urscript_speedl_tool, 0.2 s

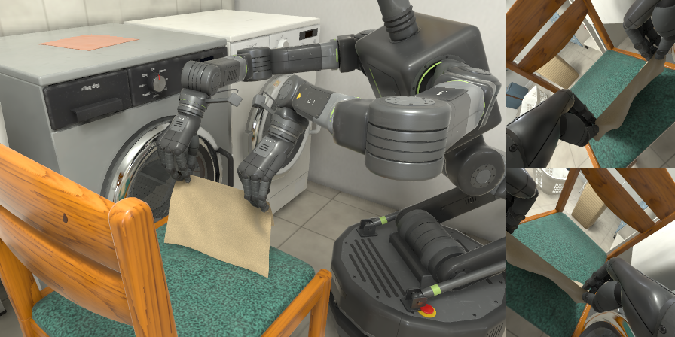R -151 435 813, 1 100 4, -50 4 -87, 0, tips 15 36 124, 23 49 125, 4 50 126, -12 47 122, -27 48 109. L 10 434 707, 3 100 3, 75 -4 66, 0, tips 15 -34 124, 18 -49 125, 4 -45 124, -12 -47 122, -28 -66 109. Camera 1065, 0 46 89, 100 -1 0

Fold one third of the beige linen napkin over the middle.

speedl(in_tool([0.003, -0.181, -0.023, 0.10, 0.01, 0.11]), a=5) # right
rq_move(255) # right
set_thumb([0.000, 0.000, 0.000]) # right
set_index([0.000, 0.000, 0.000]) # right
set_middle([0.000, 0.000, 0.000]) # right
set_ring([0.000, 0.000, 0.000]) # right
set_little([0.000, 0.000, 0.000]) # right
speedl(in_tool([0.053, 0.159, -0.029, -0.10, -0.05, 0.28]), a=5) # left
rq_move(255) # left
set_thumb([0.000, 0.000, 0.000]) # left
set_index([0.000, 0.000, 0.000]) # left
set_middle([0.000, 0.000, 0.000]) # left
set_ring([0.000, 0.000, 0.000]) # left
set_little([0.005, 0.003, 0.000]) # left
